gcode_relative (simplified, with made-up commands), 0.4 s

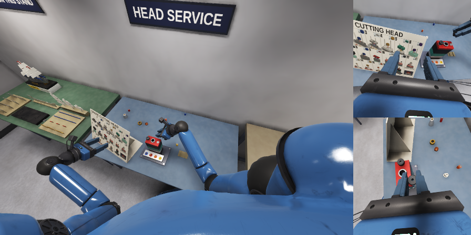R 509 8 1035, 37 59 -71, 85 -53 0, 22. L 491 341 1101, 61 -55 -57, -67 -74 0, 64. Base. Camera 101 -18 1745, 58 -14 -80, -24 -97 0

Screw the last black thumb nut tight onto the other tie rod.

T1 G91 G1 X-11.5 Y26.0 Z-4.0 A0.2 B-0.3 C0.3 S0.0
